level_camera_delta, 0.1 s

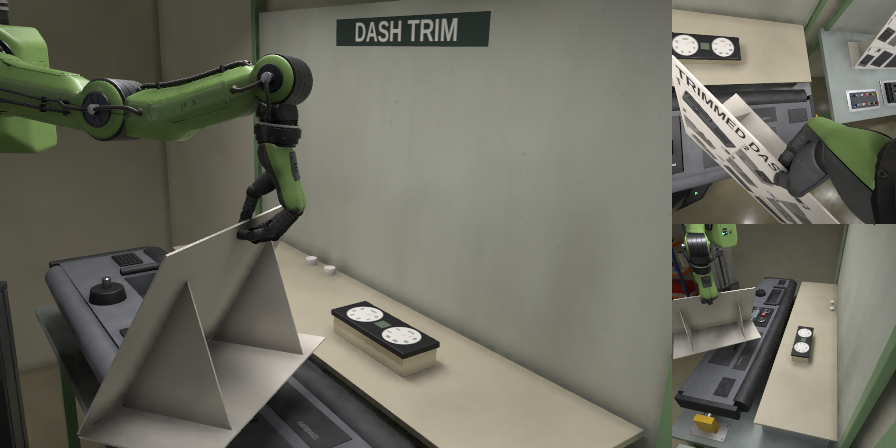R -125 256 875, -67 74 4, 73 67 -17, 0, tips 16 37 124, 21 50 125, 6 49 123, -12 46 121. Base. Camera 1505, 0 27 96, 100 -1 0

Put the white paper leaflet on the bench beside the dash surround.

R505504513502482501500t501534482i498478489m499494497r501496498 B500500500
